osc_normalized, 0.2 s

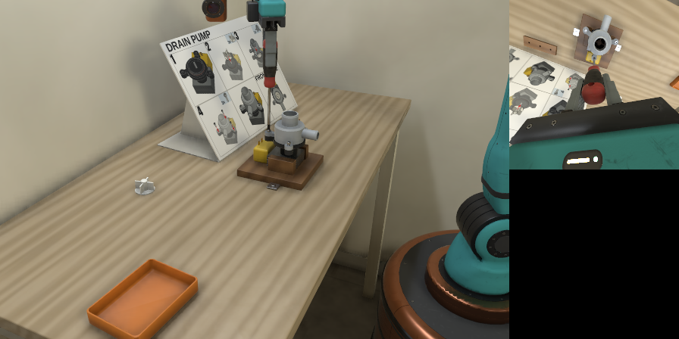R 612 54 256, 0 0 -100, -24 97 0, 32. Camera 509 1040 526, 12 -87 -48, -99 -13 0

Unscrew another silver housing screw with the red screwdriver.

[0.000, 0.000, 0.000, 0.004, 0.001, 0.653, 0.60]
